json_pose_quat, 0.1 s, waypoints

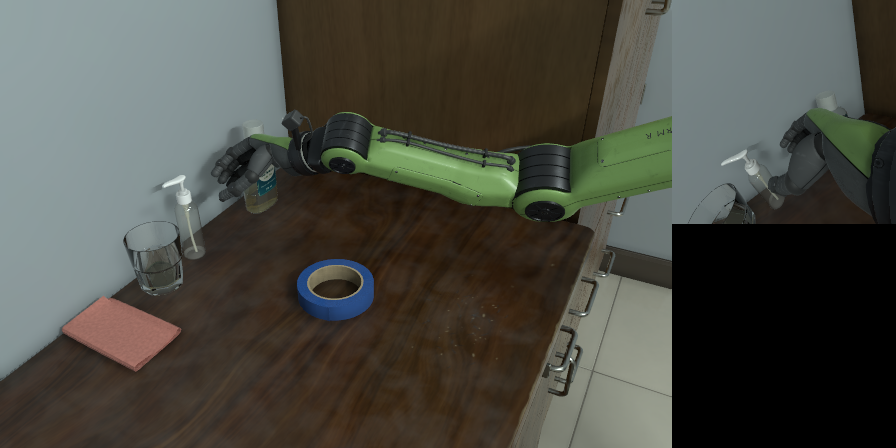R 696 -598 119, 84 -2 -55, 1 -100 6, 48, tips 15 16 125, 21 78 125, 4 78 125, -12 79 122. Camera 737 285 596, -20 -81 -55, -96 26 -4
{"arm": {"position": [0.696, -0.598, 0.119], "rotation": [0.022, 0.880, 0.019, 0.475], "gripper": 0.048, "thumb": [0.015, 0.016, 0.125], "index": [0.021, 0.078, 0.125], "middle": [0.004, 0.078, 0.125], "ring": [-0.012, 0.079, 0.122]}}

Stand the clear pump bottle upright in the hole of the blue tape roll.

{"arm": {"position": [0.696, -0.598, 0.101], "rotation": [0.023, 0.880, 0.018, 0.475], "gripper": 0.047, "thumb": [0.015, 0.015, 0.125], "ring": [-0.012, 0.079, 0.121]}}
